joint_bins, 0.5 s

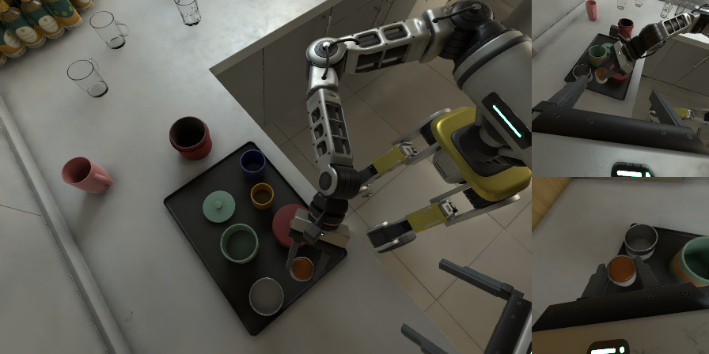R joints 82 17 -86 89 -124 48 36, 557 93 910, 53 55 -65, 72 -69 0, 50. L joints 45 56 -7 117 -78 84 -19, 423 201 1078, 39 -74 -55, -90 -42 -7, 110. Torso joints 330. Camera 634 76 1505, -13 -33 -94, -92 39 -1

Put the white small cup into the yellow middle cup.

127 193 133 174 121 119 134 91 128 128 128 128 128 128 128 255 128
